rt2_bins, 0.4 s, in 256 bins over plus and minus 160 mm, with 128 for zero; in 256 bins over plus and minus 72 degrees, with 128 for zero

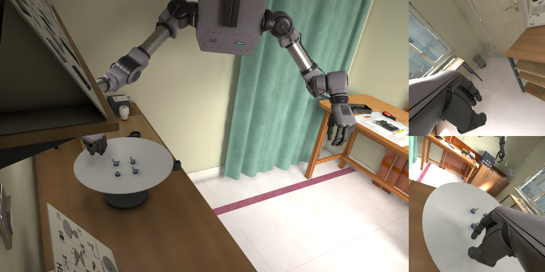R 513 -466 184, 0 0 -100, 6 100 0, 6, tips 15 32 124, 22 62 125, 5 44 74, -11 40 66, -27 37 60. L 461 417 306, 0 0 -100, -98 -20 0, 23, tips 15 -28 124, 22 -66 125, 5 -65 125, -11 -40 66, -27 -38 60. Base. Camera 1472 -83 857, -86 1 -50, -3 100 9

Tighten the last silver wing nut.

0 128 128 128 128 128 128 239 128 128 128 128 128 128 128 128 128 128 128 128 128 128 128 128 128 128 128 128 128 194 128 128 128 128 128 128 128 128 128 128 128 128 128 128 128 134 152 140
